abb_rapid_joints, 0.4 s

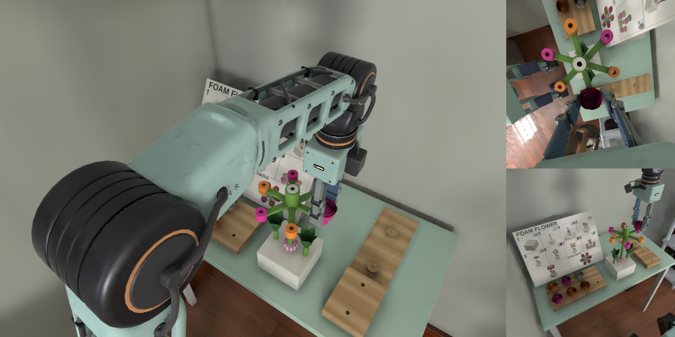R joints -5 11 -7 94 1 75 88, 477 -7 293, 0 0 -100, 100 0 0, 47. Torso joints 229. Base. Camera 84 -157 842, 53 43 -73, 58 -81 -6
MoveAbsJ [-5.3,10.9,-7.2,94.4,1.4,75.1,87.9], vmax, fine, tool0;
g_MoveTo 46.8;
Set_torso [229.5];
Set_base [0.0,0.0,0.0];

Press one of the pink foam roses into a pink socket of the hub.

MoveAbsJ [-5.3,10.7,-7.1,94.5,1.2,74.9,88.0], vmax, fine, tool0;
g_MoveTo 62.0;
Set_base [0.1,0.0,0.0];
